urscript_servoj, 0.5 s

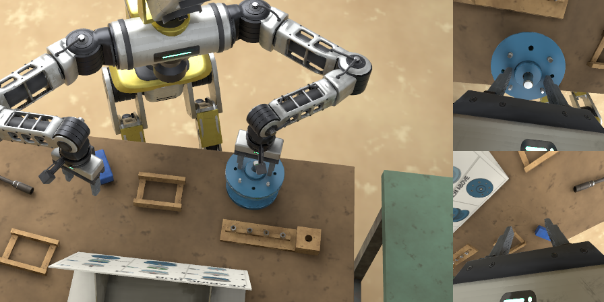R joints 88 67 -65 117 -79 111 -83, 362 -294 961, 0 0 -100, -72 -70 0, 65. L joints 93 41 -84 114 95 -96 44, 389 134 898, 0 0 -100, -50 -87 0, 66. Torso joints 304. Base. Camera 1249 -288 2466, -50 20 -84, 28 96 6
servoj([1.5381, 1.1776, -1.1280, 2.0445, -1.3839, 1.9448, -1.4451]) # right
rq_move(105) # right
servoj([1.6225, 0.7140, -1.4648, 1.9889, 1.6593, -1.6840, 0.7638]) # left
rq_move(102) # left
set_torso([0.304])
set_base([0.000, 0.000, 0.0000])

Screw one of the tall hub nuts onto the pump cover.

servoj([1.7046, 0.6746, -1.4047, 1.9187, 1.7526, -1.7696, 0.8048]) # left
